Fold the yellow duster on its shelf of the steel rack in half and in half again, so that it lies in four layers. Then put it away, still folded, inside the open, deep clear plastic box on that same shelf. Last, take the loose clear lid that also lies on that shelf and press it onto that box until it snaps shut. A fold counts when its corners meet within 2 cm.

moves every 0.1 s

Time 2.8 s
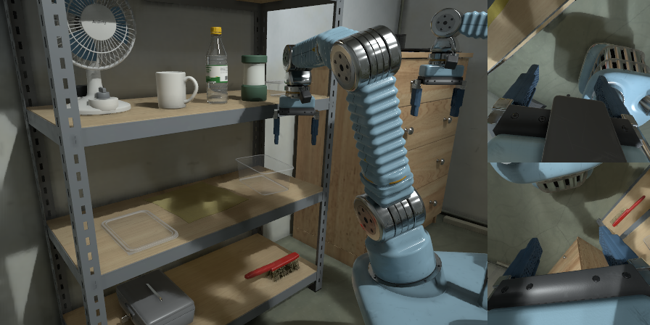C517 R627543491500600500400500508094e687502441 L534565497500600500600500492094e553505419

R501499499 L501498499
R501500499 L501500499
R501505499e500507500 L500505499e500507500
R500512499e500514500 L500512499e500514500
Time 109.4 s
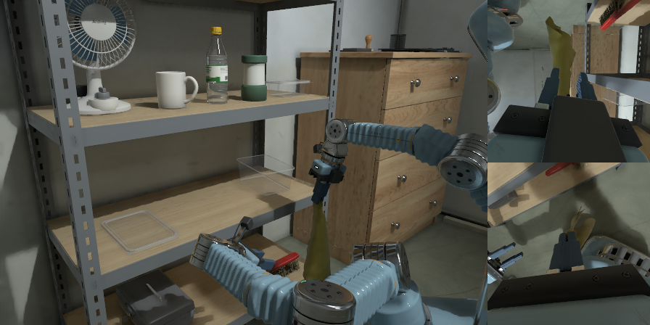C517 R554612501477597508583516553002e623559439 L515640464561548563436483575032e529602365

R506506504505466495500e497506509 L514509509502501496500e496504502
R505505504504465495500e495506508 L514509509502501496500e497497504
R505505503504465496500e496506509 L514508509502501496500e496499503
R504504503504465496500e497505510 L513508508502500496500
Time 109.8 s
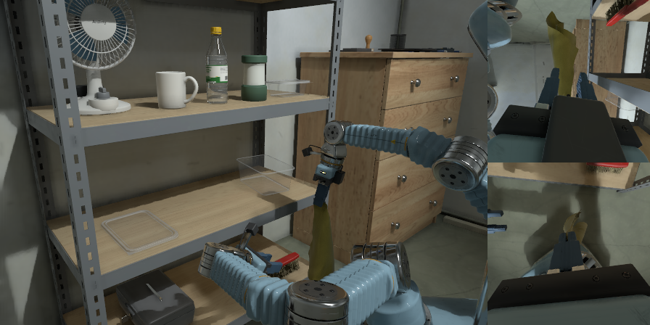C517 R555615503480598503549507587002e622562442 L520644468564543564436485575032e528602366

R504504503504464496500e496508509 L513508508502500496500
R503503502503465496500e495508510 L512507508501501496500
R503503501503465496500 L513508508501501496500e494502504
R503502502503465496500e495509509 L513508509502501496500e494496506
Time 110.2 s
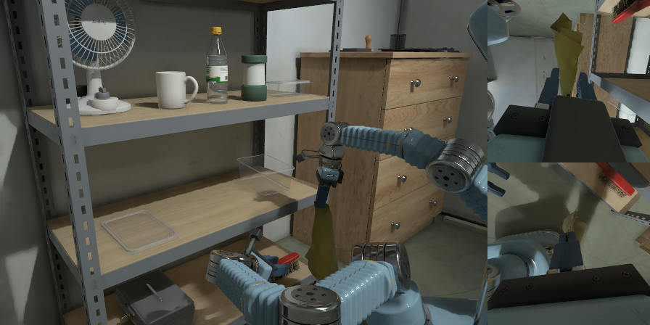C517 R557617504486599499501501600002e620564446 L526648471567537564435487575032e525605367

R503502502503465497500 L513508508502500496500
R503503502503464496500e492511505 L512507508501500496500
R504503503503464496500 L512507508501500497500
R503503502502467496500 L512507508502501497500
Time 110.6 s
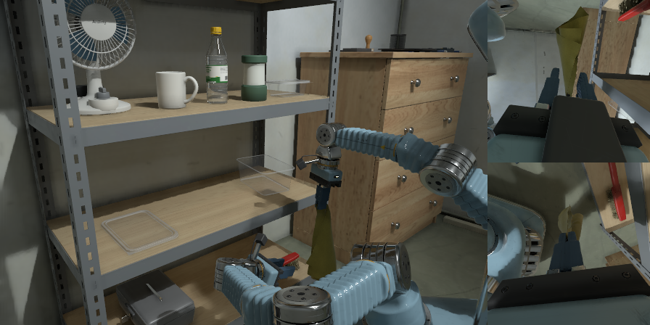C517 R558618505492600498452498588002e618568448 L531652475569532564435489575032e523607369

R503501502501479498500 L508504505
hold
hold
hold
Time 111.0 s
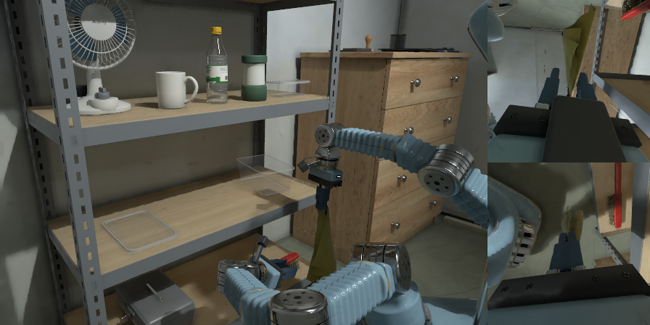C517 R558619505493600497442498581002e618568450 L532653476570531564435489576032e522609369

hold
hold
hold
hold
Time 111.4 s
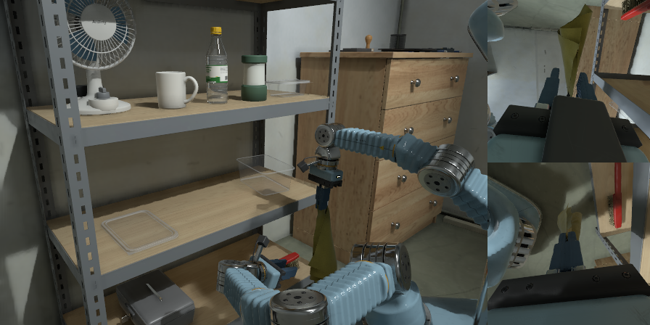C517 R558619505493600497442498581002e618568450 L532652476570531564435489576032e522609369

hold
hold
hold
hold
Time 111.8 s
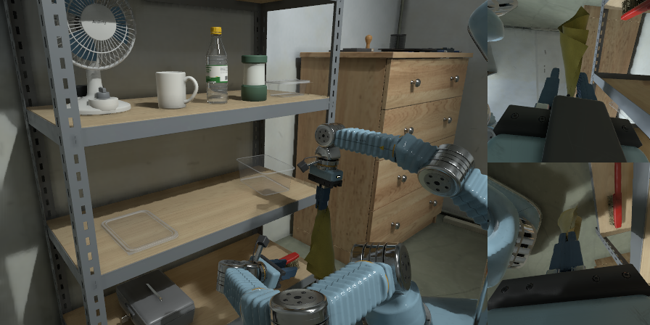C517 R558619505493600497442498581002e618568450 L532652476570531564435489576032e522609369

hold
hold
hold
hold
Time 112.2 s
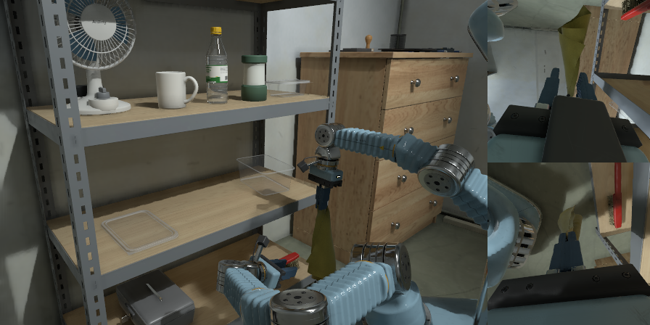C517 R558619505493600497442498581002e618568450 L532652476570531564435489576032e522609369

hold
hold
hold
hold
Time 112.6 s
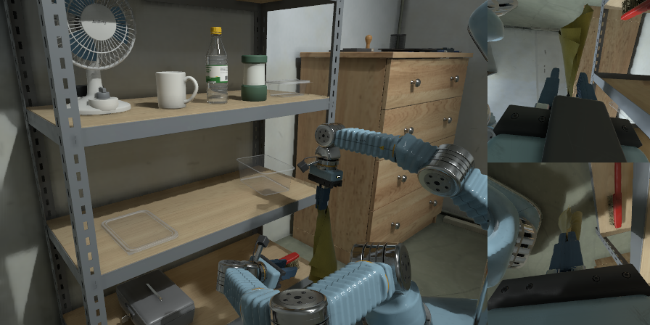C517 R558619505493600497442498581002e618568450 L532652476570531564435489576032e522609369

hold
hold
hold
hold
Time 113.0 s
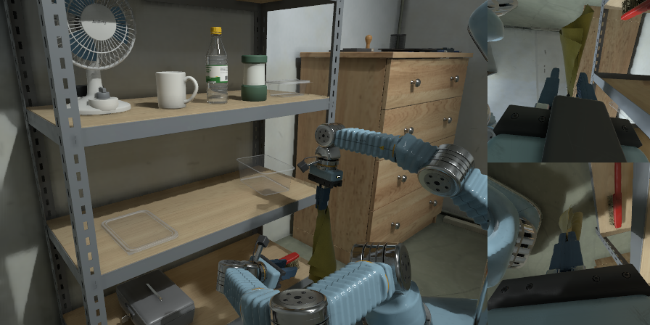C517 R558619505493600497442498581002e618568450 L532652476570531564435489576032e522609369

hold
hold
hold
hold
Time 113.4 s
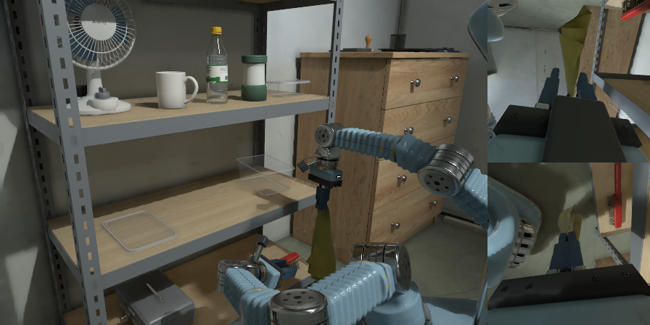C517 R558619505493600497442498581002e618568450 L532652476570531564435489576032e522609369

hold
hold
hold
hold
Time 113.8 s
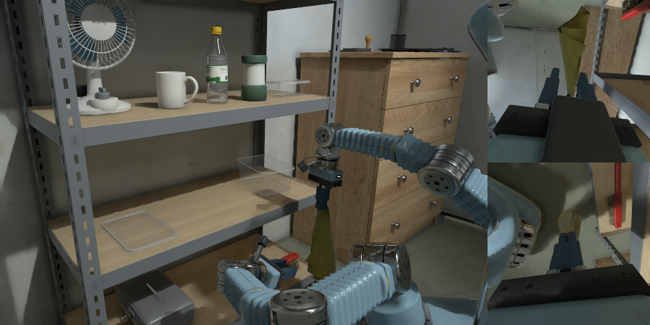C517 R558619505493600497442498581002e618568450 L532652476570531564435489576032e522609369

R500496499495499506500
R499494498490499512500
R498492498488500515500
R498491497487500515500
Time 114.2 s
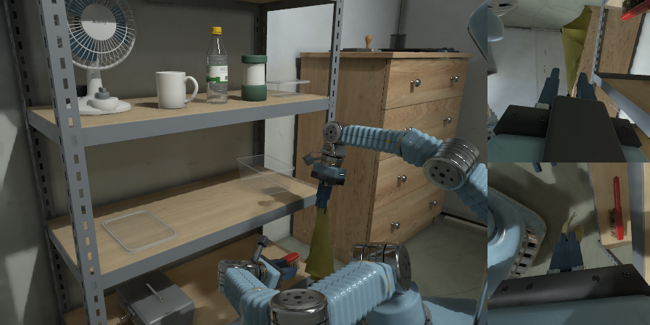C517 R557617504478596485442500581002e622565453 L532652476570531564435489576032e522609369

R498491497487500515500
R499491497487500515500
R498490497487500515500
R499491498488500515500
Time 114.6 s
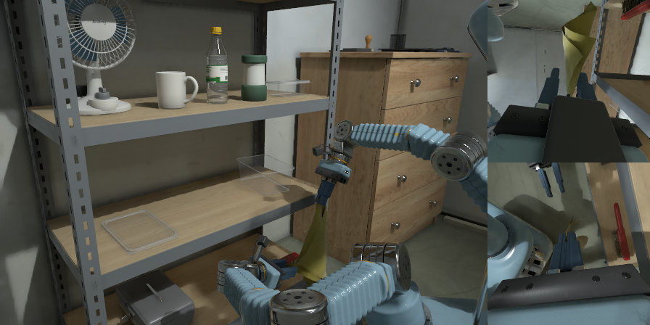C517 R556614503459585468441502581002e629562458 L532652476570531564435489576032e522609369

R499493499492500510500
hold
hold
hold
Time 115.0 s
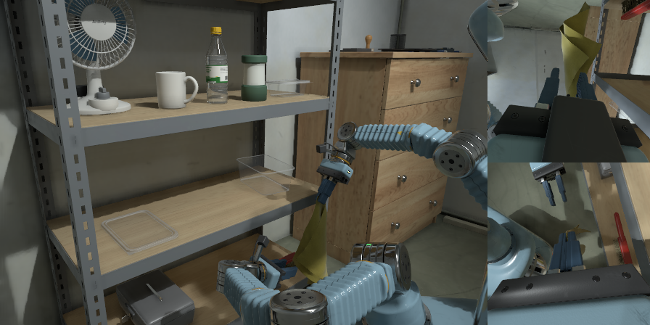C517 R556613503454581464441503581002e632561461 L532653476570531564435489576032e522609369

hold
hold
hold
hold
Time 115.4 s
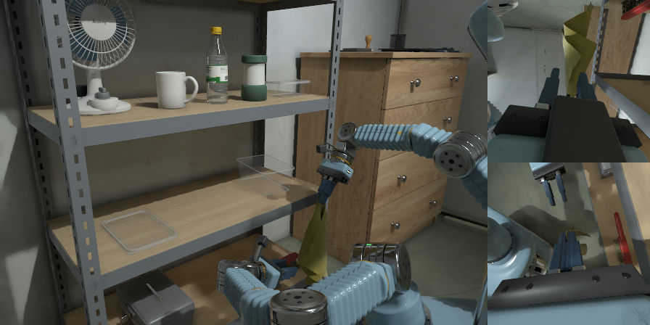C517 R556613503454581464441503581002e632561461 L532653476570531564435489576032e522609369

hold
hold
hold
hold
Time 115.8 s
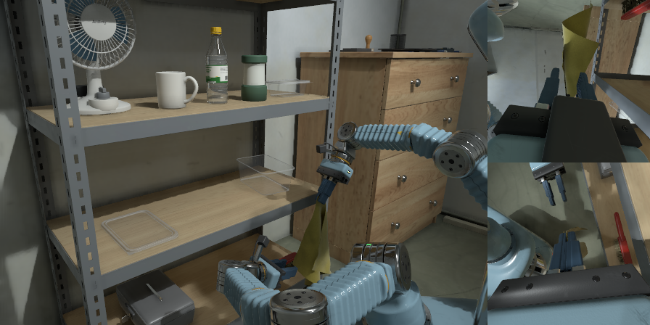C517 R556613503454581464441503581002e632561461 L532653476570531564435489576032e522609369

hold
hold
hold
hold
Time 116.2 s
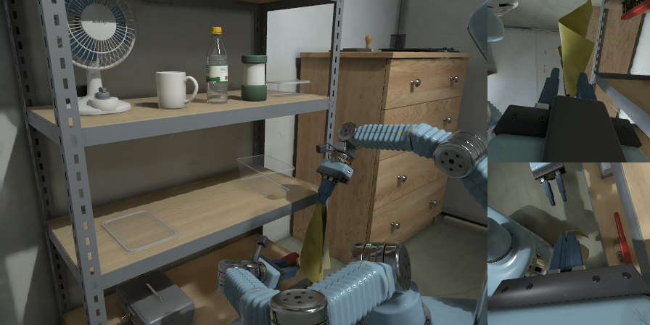C517 R556613503454581464441503581002e632561461 L532653476570531564435489576032e522609369

hold
hold
hold
hold
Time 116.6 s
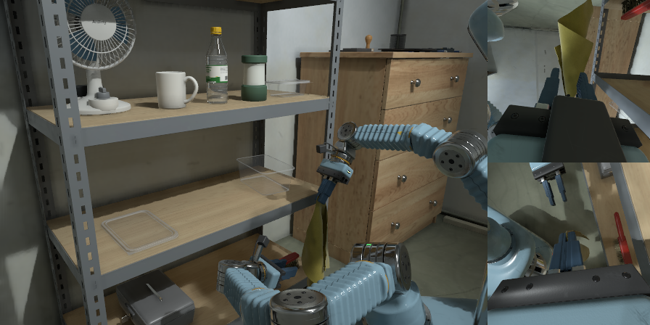C517 R556613503454581464441503581002e632561461 L532653476570531564435489576032e522609369

hold
hold
hold
hold
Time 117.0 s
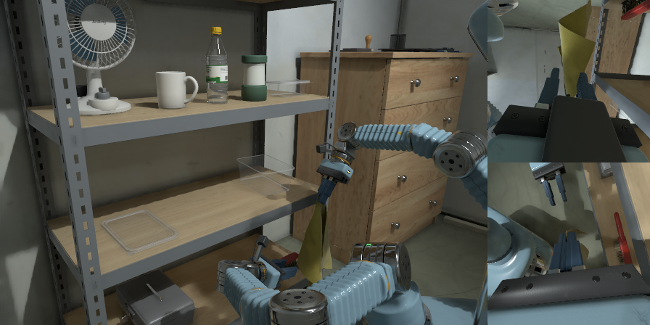C517 R556613503454581464441503581002e632561461 L532653476570531564435489576032e522609369

hold
hold
hold
hold
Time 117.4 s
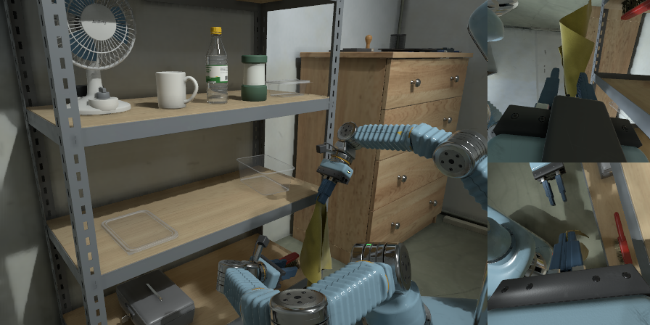C517 R556613503454581464441503581002e632561461 L532653476570531564435489576032e522609369

hold
hold
hold
hold
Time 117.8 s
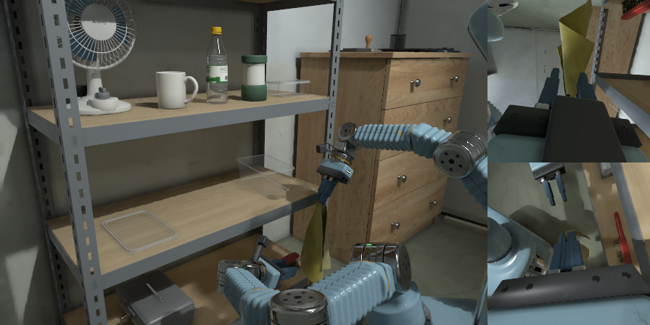C517 R556613503454581464441503581002e632561461 L532653476570531564435489576032e522609369

hold
hold
hold
hold
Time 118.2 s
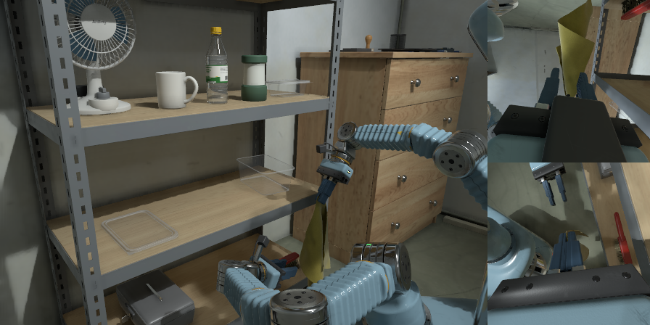C517 R556613503454581464441503581002e632561461 L532653476570531564435489576032e522609369

hold
hold
hold
hold
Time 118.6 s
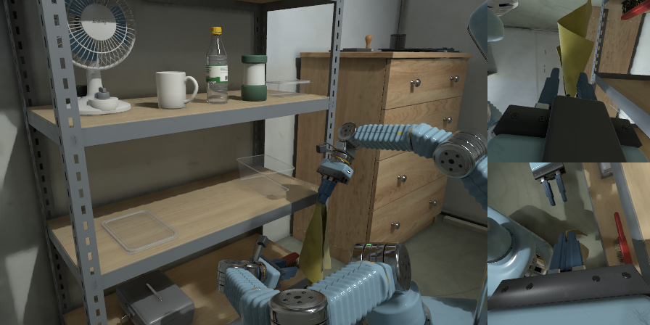C517 R556613503454581464441503581002e632561461 L532653476570531564435489576032e522609369

hold
hold
hold
hold
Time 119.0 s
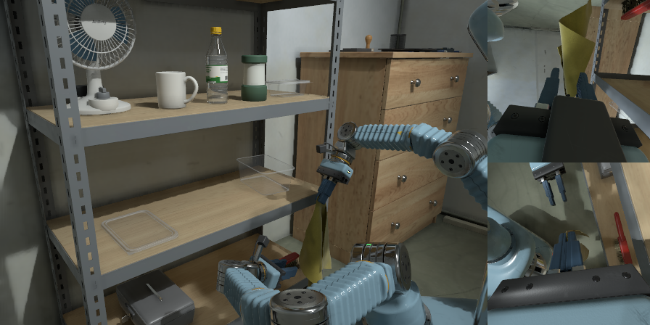C517 R556613503454581464441503581002e632561461 L532653476570531564435489576032e522609369

hold
hold
hold
hold
R492498495498506504500 L493496494499500500500
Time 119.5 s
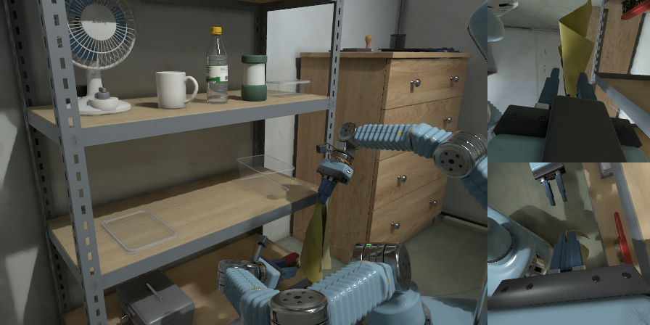C517 R556613503454581464441503581002e632561461 L532653476570531564435489576032e522609369

R483496491497512507500e500492486 L486494488498500501500
R478495489496515509500 L482492485497499502500
R478495490496515509500 L483492486497499502500
R478495490496515510500 L483492487497500501500
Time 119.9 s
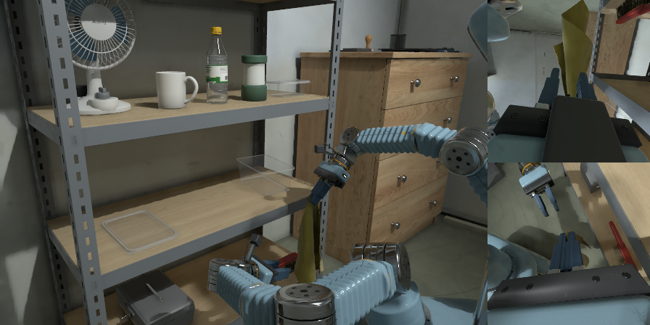C517 R548612500439573470457502590002e633557455 L525650471569535564435491575032e524605368

R478495490497516510500 L482493486497500501500
R478494490497516509500 L482493486498500501500
R479494490496516509500 L483493486498500502500e502497499
R479494491496515509500 L483493486497500502500
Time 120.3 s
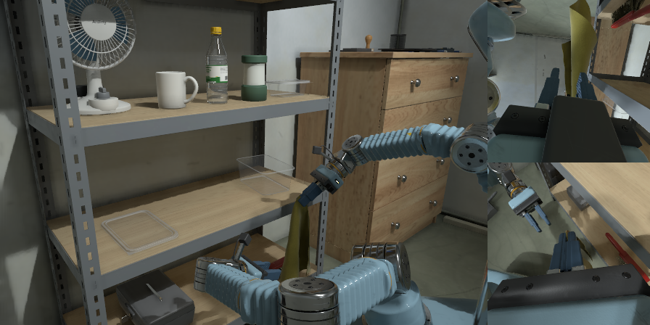C517 R539610496425563481478502597002e634554448 L518648465568538562435492576032e525602368

R481495491496515509500 L483493486497500502500
R489496494498510506500 L490495492
L497497497
R500499500
